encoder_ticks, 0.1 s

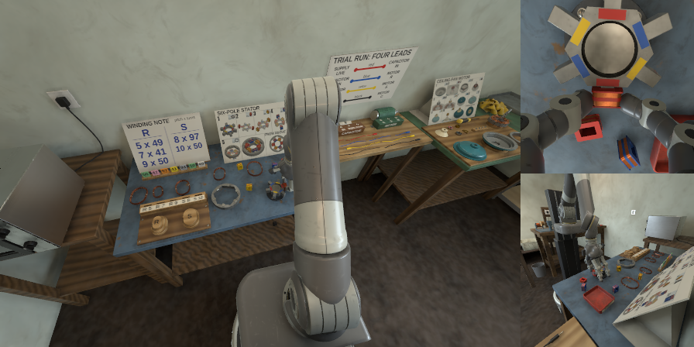R joints 5 42 -9 106 5 36 -37, 584 -109 61, 3 1 -100, 100 7 3, 23, tips 0 -25 175, 30 95 176, 0 21 176, -30 95 176. Torso joints 805. Base. Camera 15 141 870, 63 -13 -77, -20 -98 0
2102,2530,1942,3259,2107,2454,1628,23,0,-25,175,30,95,176,0,21,176,-30,95,176,805,0,0,2048

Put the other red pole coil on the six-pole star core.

2099,2528,1942,3263,2108,2453,1631,9,0,-9,169,30,95,176,0,-3,166,-30,95,176,805,0,0,2048
